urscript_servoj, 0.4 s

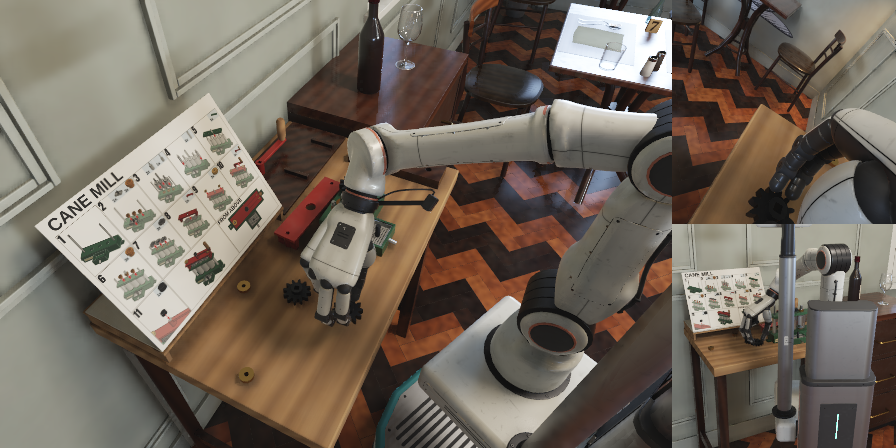R joints -23 -9 125 17 84 -129, 324 261 72, -3 1 -100, -37 93 2, 33, tips 22 41 175, 33 94 177, 9 97 177, -14 61 79, -31 59 72. Torso joints 379. Camera -29 578 792, 53 -43 -73, -63 -78 0
servoj([-0.3950, -0.1539, 2.1788, 0.2926, 1.4599, -2.2544])
rq_move(193)
set_thumb([0.022, 0.041, 0.175])
set_index([0.033, 0.094, 0.177])
set_middle([0.009, 0.097, 0.177])
set_ring([-0.014, 0.061, 0.079])
set_little([-0.031, 0.059, 0.072])
set_torso([0.379])

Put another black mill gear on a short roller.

servoj([-0.2035, -0.2424, 2.0832, 0.2290, 1.5564, -2.0745])
rq_move(221)
set_thumb([0.023, 0.060, 0.170])
set_index([0.032, 0.085, 0.175])
set_middle([0.008, 0.088, 0.174])
set_ring([-0.015, 0.060, 0.079])
set_little([-0.030, 0.059, 0.073])
